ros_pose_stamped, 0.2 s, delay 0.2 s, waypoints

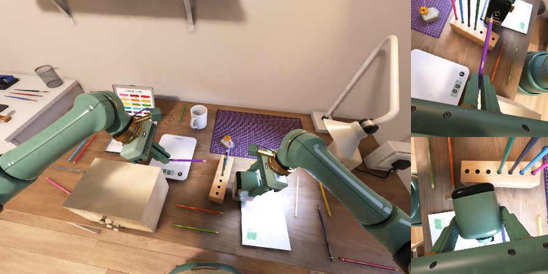R 375 -149 116, 1 38 -93, 100 -4 0, 66. L 410 120 209, -2 -50 -87, -100 3 0, 6. Base. Head 0 50. Camera 141 0 625, 64 0 -77, 0 -100 0
right_pose: {position: {x: 0.3749, y: -0.1494, z: 0.1164}, orientation: {x: -0.708, y: -0.680, z: -0.138, w: 0.133}}
right_gripper: {position: 0.0663}
left_pose: {position: {x: 0.4097, y: 0.1201, z: 0.2086}, orientation: {x: 0.672, y: -0.694, z: 0.180, w: 0.187}}
left_gripper: {position: 0.0064}
base: {forward: 0.0000, left: 0.0000, turn_left: 0.000}
head: {pan: 0.001, tilt: 0.873}

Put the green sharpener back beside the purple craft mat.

right_pose: {position: {x: 0.3974, y: -0.1604, z: 0.1174}, orientation: {x: -0.780, y: -0.596, z: -0.151, w: 0.117}}
right_gripper: {position: 0.0560}
left_pose: {position: {x: 0.4092, y: 0.1203, z: 0.2082}, orientation: {x: 0.669, y: -0.696, z: 0.180, w: 0.187}}
left_gripper: {position: 0.0000}
base: {forward: 0.0002, left: 0.0000, turn_left: 0.000}
head: {pan: 0.005, tilt: 0.871}
